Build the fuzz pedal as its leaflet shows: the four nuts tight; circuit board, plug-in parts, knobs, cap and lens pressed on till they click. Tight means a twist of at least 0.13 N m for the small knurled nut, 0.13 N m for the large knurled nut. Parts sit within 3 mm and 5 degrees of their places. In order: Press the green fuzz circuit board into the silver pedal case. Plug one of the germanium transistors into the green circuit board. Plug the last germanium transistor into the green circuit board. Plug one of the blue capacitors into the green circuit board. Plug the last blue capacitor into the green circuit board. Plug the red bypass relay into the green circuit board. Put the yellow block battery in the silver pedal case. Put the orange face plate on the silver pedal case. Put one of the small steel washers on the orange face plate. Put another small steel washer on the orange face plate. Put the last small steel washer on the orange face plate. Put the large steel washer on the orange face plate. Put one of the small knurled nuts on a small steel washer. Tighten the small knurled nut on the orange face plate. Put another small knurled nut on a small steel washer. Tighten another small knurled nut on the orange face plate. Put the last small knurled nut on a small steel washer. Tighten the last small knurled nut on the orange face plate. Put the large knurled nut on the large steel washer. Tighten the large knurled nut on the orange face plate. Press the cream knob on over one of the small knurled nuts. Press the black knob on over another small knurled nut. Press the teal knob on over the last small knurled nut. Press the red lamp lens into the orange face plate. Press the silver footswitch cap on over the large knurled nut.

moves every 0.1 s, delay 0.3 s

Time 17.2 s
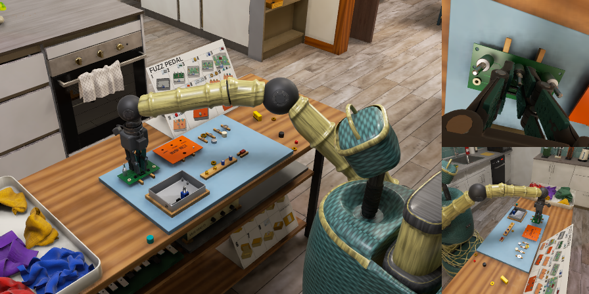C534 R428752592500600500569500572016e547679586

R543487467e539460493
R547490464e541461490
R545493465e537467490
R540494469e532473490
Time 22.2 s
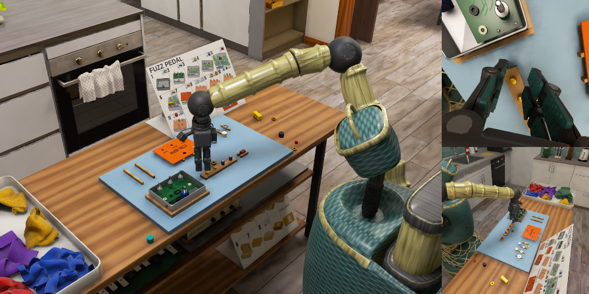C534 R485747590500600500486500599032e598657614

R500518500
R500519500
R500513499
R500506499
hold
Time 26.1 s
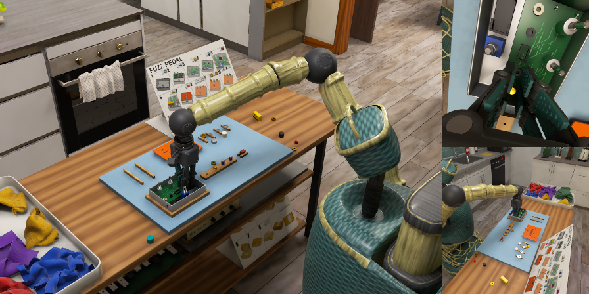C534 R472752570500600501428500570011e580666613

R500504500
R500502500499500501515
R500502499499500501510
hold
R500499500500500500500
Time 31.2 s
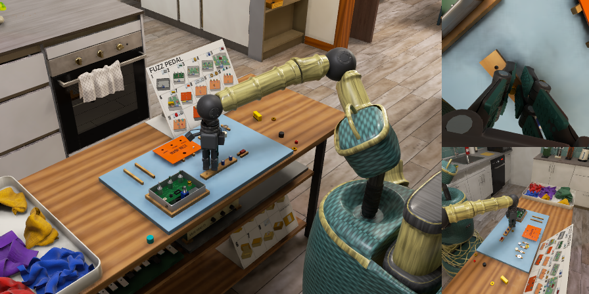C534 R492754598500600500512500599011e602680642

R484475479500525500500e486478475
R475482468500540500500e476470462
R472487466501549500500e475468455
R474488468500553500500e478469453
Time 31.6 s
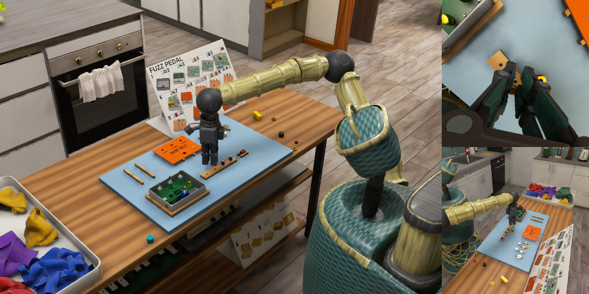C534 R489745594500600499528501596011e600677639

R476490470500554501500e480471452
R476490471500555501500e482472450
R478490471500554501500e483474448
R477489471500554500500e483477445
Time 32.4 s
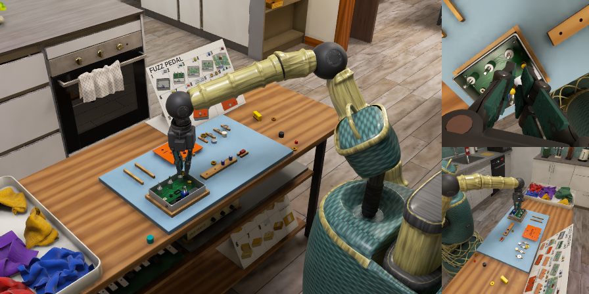C534 R467736567501600500596499472011e582654595

R489523488500516500500e486502483
R497528498e491504498
R500524501e495504503
R501515500500500501500e497503502
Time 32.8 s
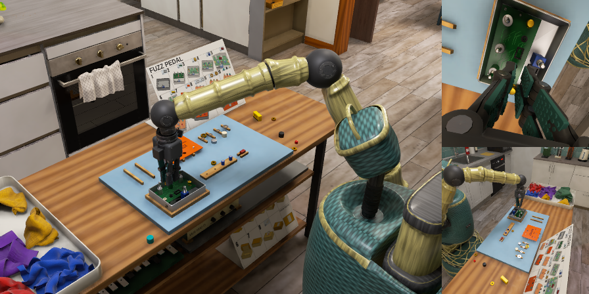C534 R459740557501600500572500430011e574653578

R500506500
hold
R500500500
hold
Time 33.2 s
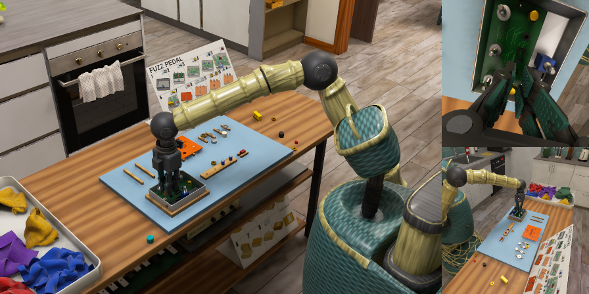C534 R459747557500600500571500430011e572654579

hold
R498502498
R496505496
R496507497
R499506499
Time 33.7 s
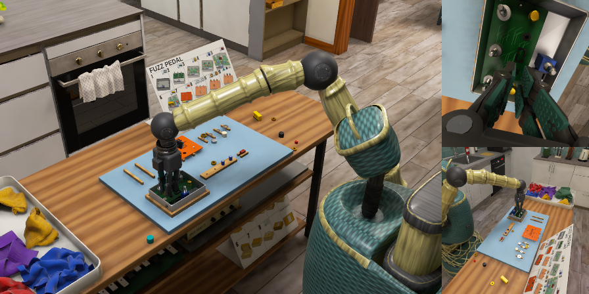C534 R459747557500600500572500430011e572654579

R500506500
R500506500
R500506500
R501506499
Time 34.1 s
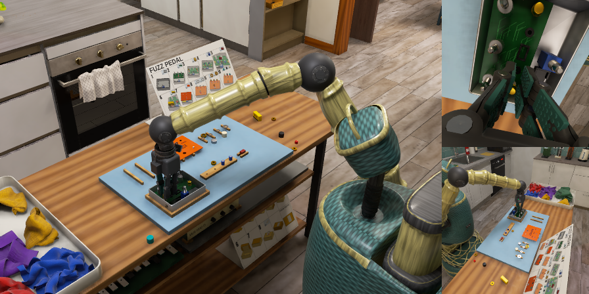C534 R458750556500600500572500430011e571655578

hold
R500504499
hold
hold
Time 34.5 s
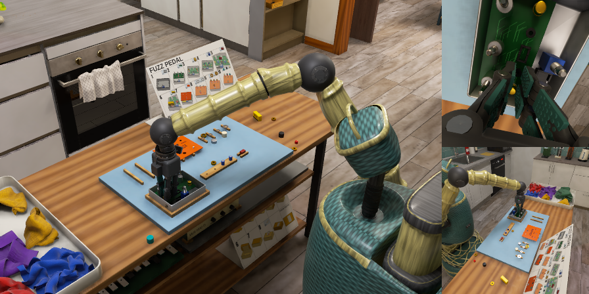C534 R458752556499600500571501430011e570655578

R500503499
R500502499500500499514
R500501499500500499510
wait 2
R500498500
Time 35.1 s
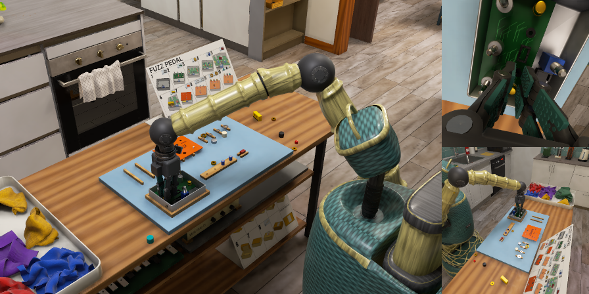C534 R458752556500600500571500430022e570655578

R500487500e503498502
R501474501500499500500e507495502
R505461506500497500500e514492505
R512458515500493500511e521491512
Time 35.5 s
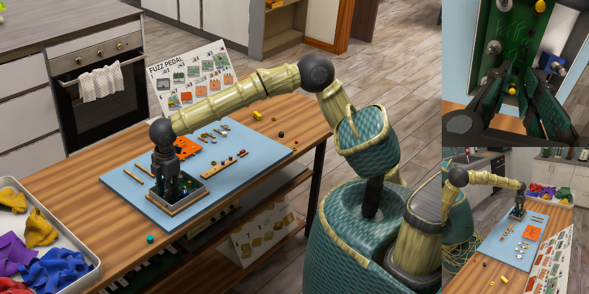C534 R458750556500600500572500430021e570655578

R525473532500483500500e530493530
R538494546500473500500e537498549
R544508552500466499500e541504561
R545511552500462499500e541511563
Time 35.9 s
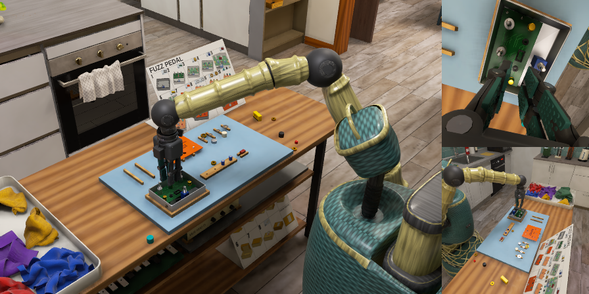C534 R464735563500600500580500440032e579652584

R544512551500460499500e542516562
R542512550500461499500e541520559
R538511546500466499500e538520550
R533510539500473499500e534518540
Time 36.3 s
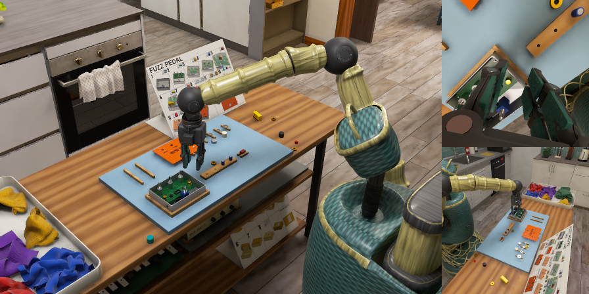C534 R482739585500600500600500490032e597655611

R527509532500480499500e528515530
R522507526501486500500e522512522
R514509517501492500500
R507509509500496499500
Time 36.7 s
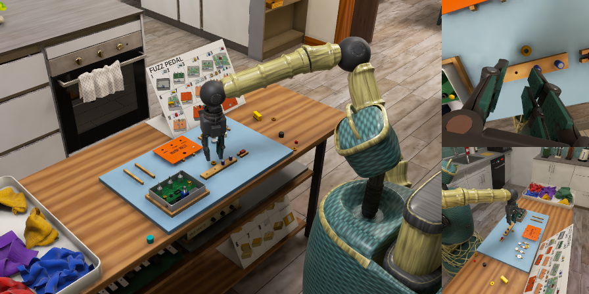C534 R497743603500600499595501532032e612663629

R502506503
hold
hold
R500500500
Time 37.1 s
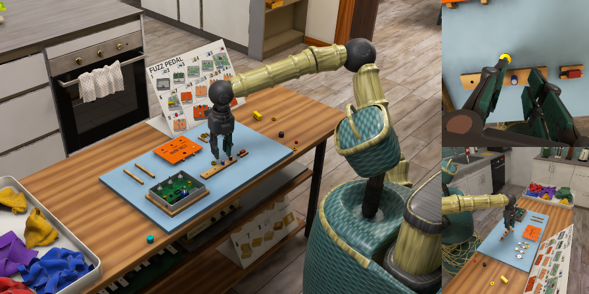C534 R501747608500600500592500539032e616666634

R500502500500500500490
R500509500
R500516500
R501517500
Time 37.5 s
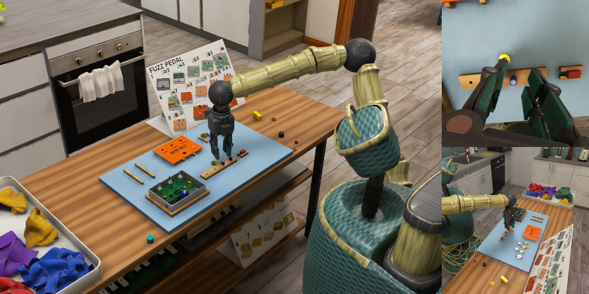C534 R501747608500600500592500539032e616666634

R501514500e498505504
Re499504504
hold
R500500500
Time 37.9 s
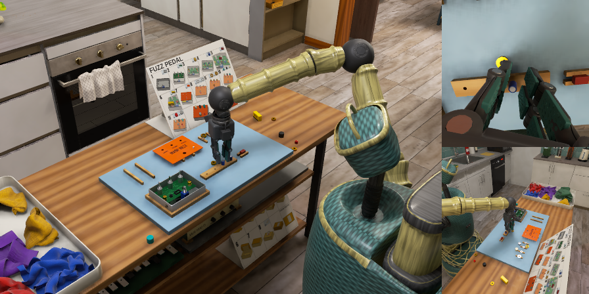C534 R501753608500600500592500539022e615667635

R500500500500500500478
hold
hold
R500500499
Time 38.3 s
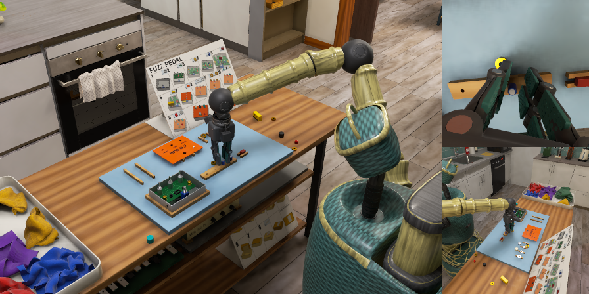C534 R501754608500600500592500539022e615668635

hold
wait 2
R499487499
R496476495500502500500
R486474482501510500500e489486481
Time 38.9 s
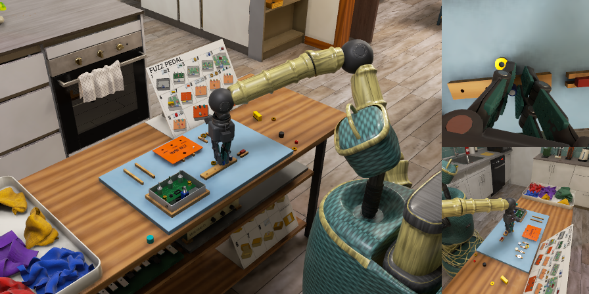C534 R501754608500600500592500539012e615668635

R475479468501519500500e475482470
R465482457500529500500e465477457
R461483451500538500500e461475447
R459484450500542500500e460477441
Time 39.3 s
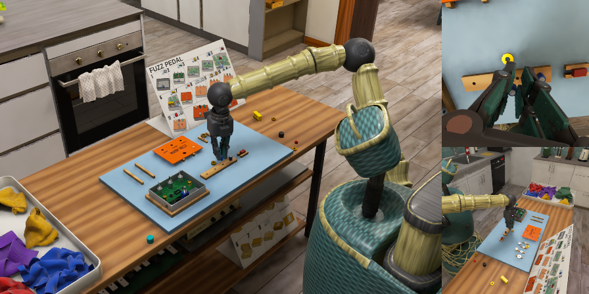C534 R499746605500600500594500533012e613664631

R458486450500543501500e461480438
R460486451500540501500e464485439
R462488453500536501500e466491444
R468499462500526501500e471497457
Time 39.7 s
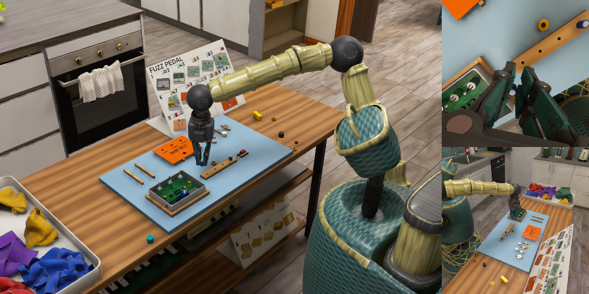C534 R480738582501600500597499474012e593652602

R477512473500516501500e477502472
R489523486500508501500e485504488
R497528495
R500523500
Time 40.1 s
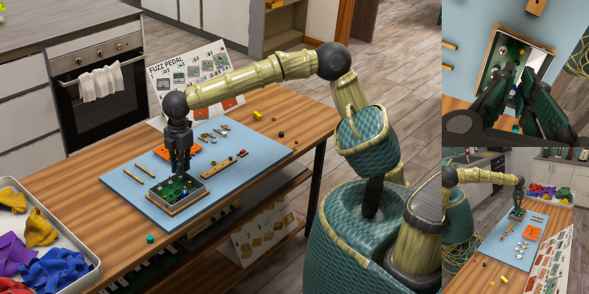C534 R466736564501600500575500434012e580651583

R500516501
R500508500
hold
hold
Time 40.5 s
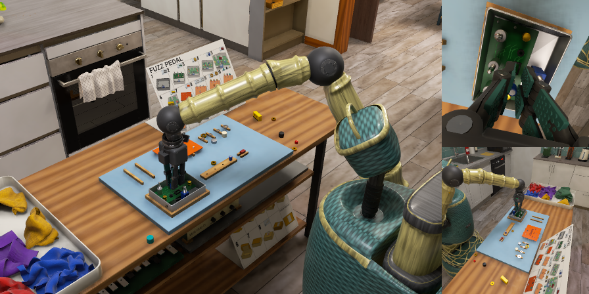C534 R464746562500600500572500430012e577652582

hold
R498503498
R496505496
R497507497
R499506499
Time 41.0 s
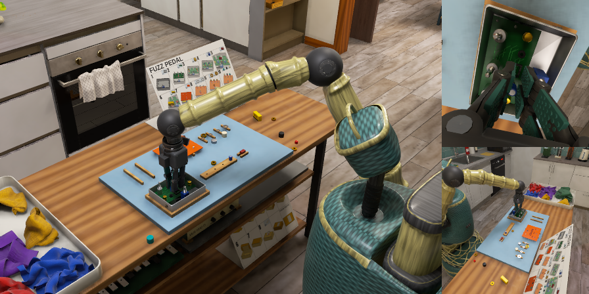C534 R464747562500600500572500430012e576652582

R501506500
R500506500
R500506500
R500505500
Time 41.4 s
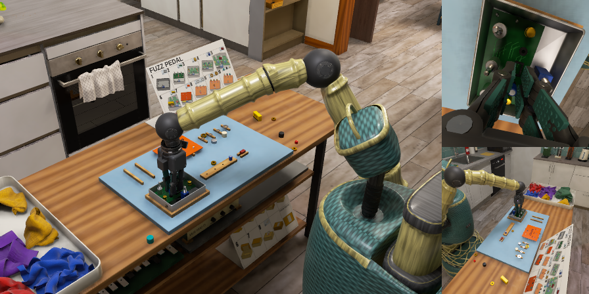C534 R463750561500600500572500430012e575653581

R500505500
hold
hold
R500504500
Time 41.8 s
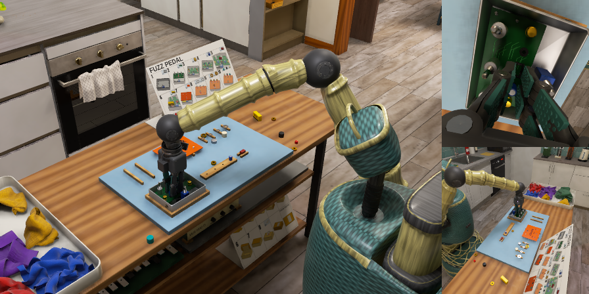C534 R463751560499600500572500430012e574653581

R500502500500500499514e499503504
R500502500500500499509
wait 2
R500497500
R500488500
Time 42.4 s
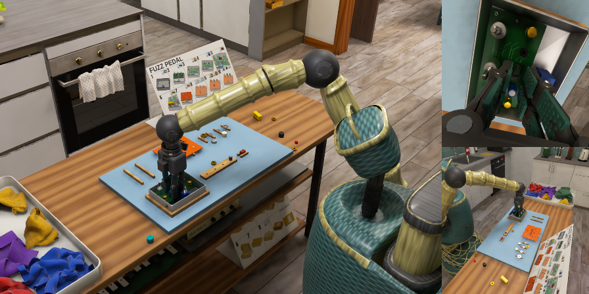C534 R463752561500600500572500430021e574654582

R501476501
R503464504500499500500e513492501
R507460510500497500511e517492507
R520472525500491500500e526493522
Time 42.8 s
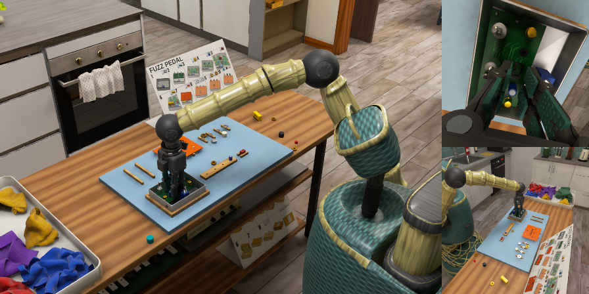C534 R463750561500600500572500430021e575654582

R534488539500484500500e536495537
R541501548500479500500e540500547
R542508548500475500500e540505550
R541512547500473499500e539510550
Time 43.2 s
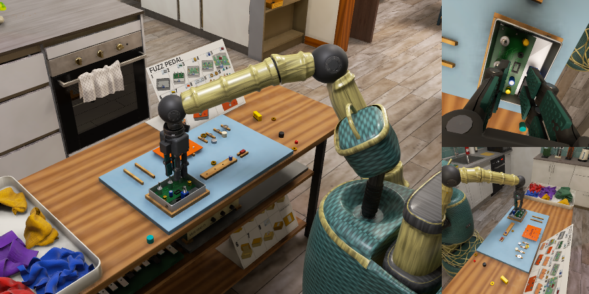C534 R467735566500600500576500435032e582650585

R542512547500472499500e540513549
R540510546500474499500e540515546
R538509543500476499500e538516542
R533509539501480499500e534516535
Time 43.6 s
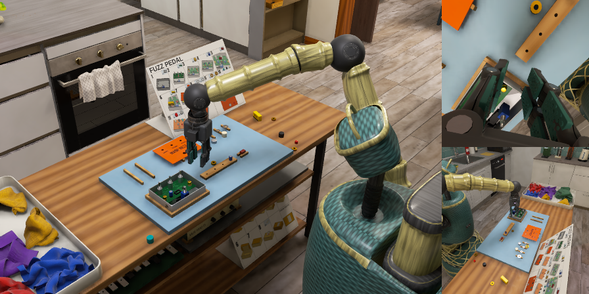C534 R486739589500600500595500470032e604653612

R529508534501484499500
R523507527500488499500
R518506521500492500500
R512508514501495500500e512507511
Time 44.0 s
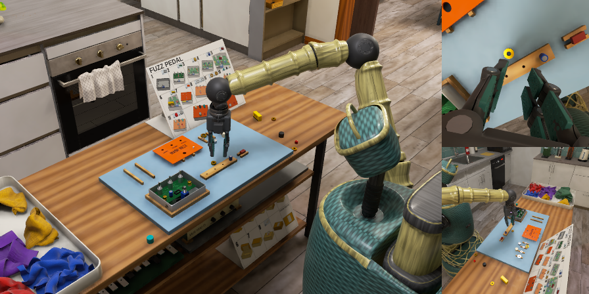C534 R502742607500600500600500503032e620660628

R507508507
R502506503500499499500
hold
hold
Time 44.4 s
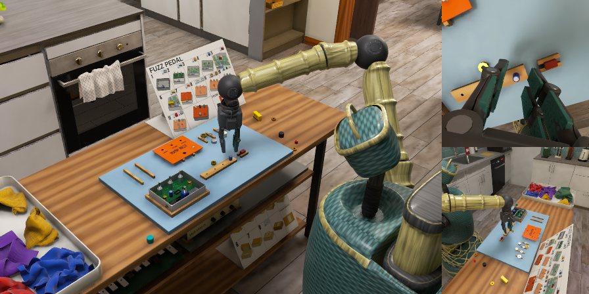C534 R508745615499600500599501514032e625663632

hold
hold
R500509500500500500490
R499518499
R499519499
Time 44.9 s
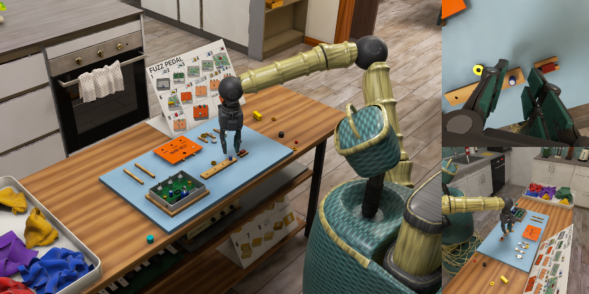C534 R509747616500600500599500515032e625663633

R499513499e497504504
R500506500e499504503
R500503500e500502501
hold
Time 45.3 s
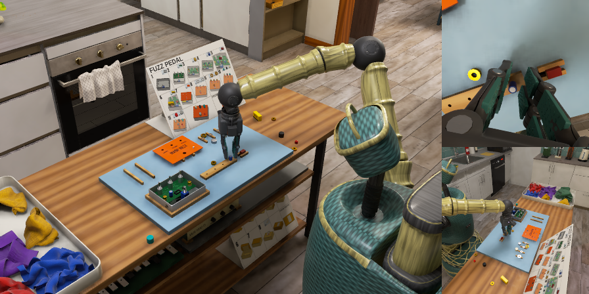C534 R509753615500600500599500515022e623665634

R500499499500500500478
hold
hold
hold
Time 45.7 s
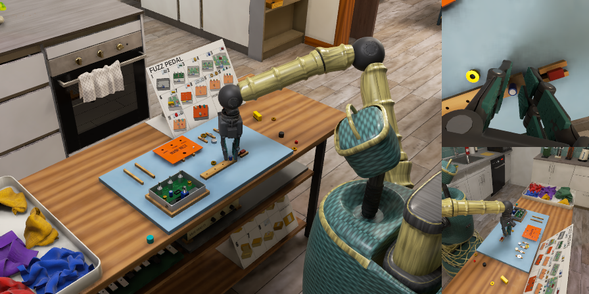C534 R509754615500600500599500515021e623665634

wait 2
R500489500
R498478498500499500500
R488476487500489500500e492498497
R477482474500476500500e477504500
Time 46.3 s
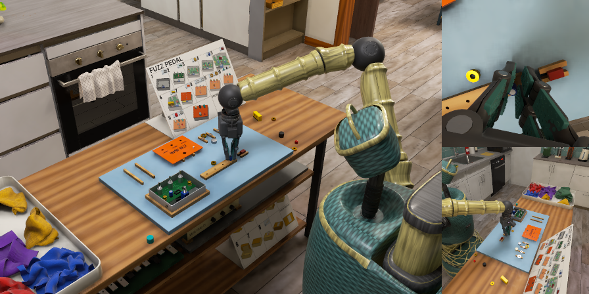C534 R509754615500600500599500515011e624665634

R470489465500464500500e467509501
R468492461500455500500e462513503
R469493463500451500500e461516504
R470494465500451500500e463518504
